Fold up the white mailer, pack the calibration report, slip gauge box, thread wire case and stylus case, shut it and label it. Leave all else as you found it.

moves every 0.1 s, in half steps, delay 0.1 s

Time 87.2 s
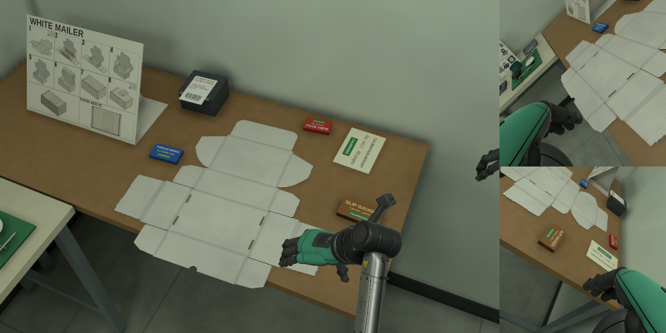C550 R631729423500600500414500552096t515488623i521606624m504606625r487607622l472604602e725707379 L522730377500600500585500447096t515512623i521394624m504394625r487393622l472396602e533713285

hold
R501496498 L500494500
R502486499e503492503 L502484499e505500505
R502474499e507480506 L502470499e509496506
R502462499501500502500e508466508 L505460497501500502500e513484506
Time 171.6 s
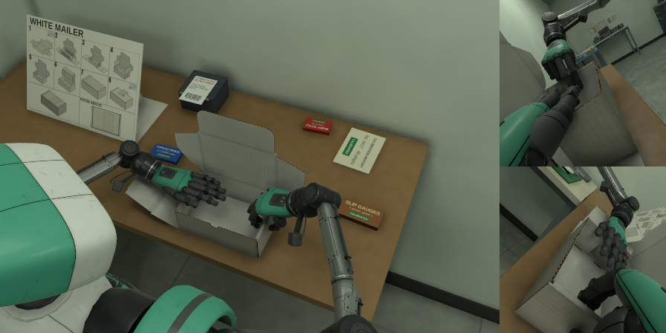C550 R496761423492599513409488540020t515534623i524570626m507569626r490542559l478541554e530712328 L448773443539588471415546526028t550395574i527357597m504347602r483354596l460378586e359722406

R497508503495500488500t501517494i499486496m499488495r500499505l501498504
R499504502t504532485i498480493m499482492r499500500l500500501 Ll500501501
R504502501498500499500t505538480i497480493m499482493r500500497l501500497 Ll500503503
R504502499m499484493r500500497l501501498 Ll499501501
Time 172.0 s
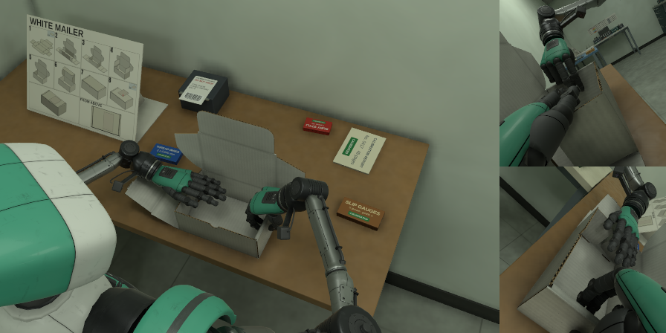C550 R496761424502600509408499540015t515534623i524565625m507564624r490541563l479539557e530710331 L448773443539588472415546527028t551395574i527357597m504347602r483354596l460377585e359722406

Rt505537480m499483493r500500497l501501498
R502502501i497481493l500500498 Ll499499497
R502502501499500502500r500501497l500500498 Ll499499498
R504502501501500504500
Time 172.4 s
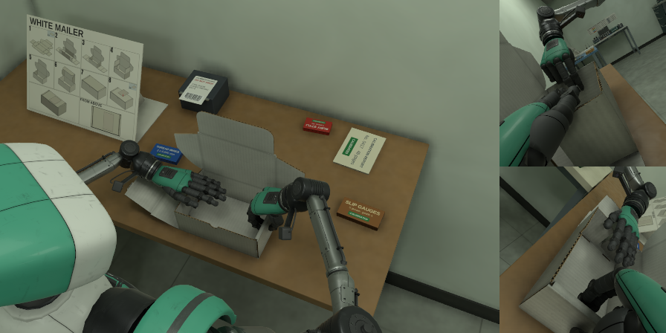C550 R496761423502600509408498540010t515537622i523563624m507563624r490541559l479540554e530710330 L448773443539588472415546527028t551395574i527357597m504347602r483354596l460378587e358722406

R503500503501500504500m498487494r500501498l500501498 Ll499499498
R503500503502500507500e505496495 Ll499499497
R504500501503500511500i499484494r500501498 Ll500499497
R506498502505502514500 Ll500499497
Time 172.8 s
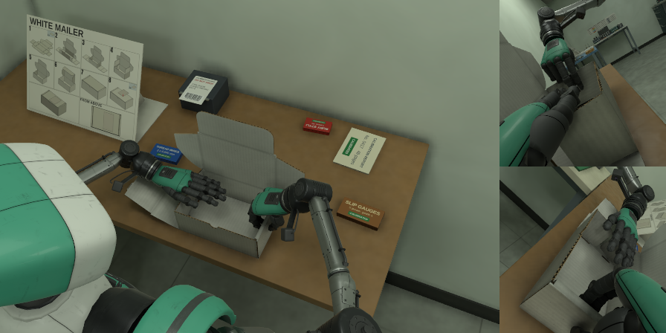C550 R497761423498599511408494539008t515538622i522561624m506561623r490543557l478541552e530710329 L448773443538588472415546527028t551395574i527357597m504347602r483354596l460378586e358722406

R508498500506502516500 Ll499499496
R508496500507502519500 Ll499498495
R508496500507502519500t505537479i497481493m500484493l500501499 Ll499500497
R508496500506502518500 Ll499497495
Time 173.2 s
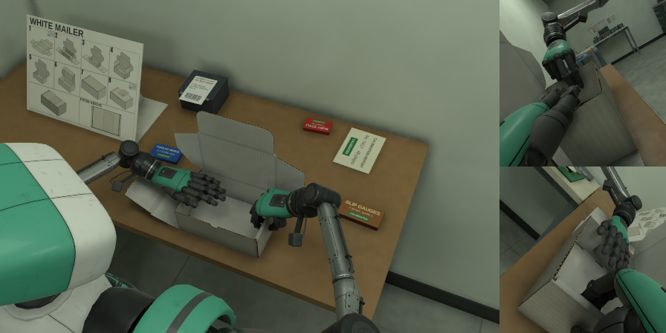C550 R497761423489598515409484539007t515539622i524561624m505561624r490545557l478541551e530712327 L448773443538588471415546526028t551395574i527357597m504347602r483354596l460376583e358722406

R509498498505502520500 L499516498l499500498
R508498500506502522500 Ll500501501
R509500498508500525500 Ll500502503
R508500500508500525500t505538476i495482492m498483492 Ll500501503
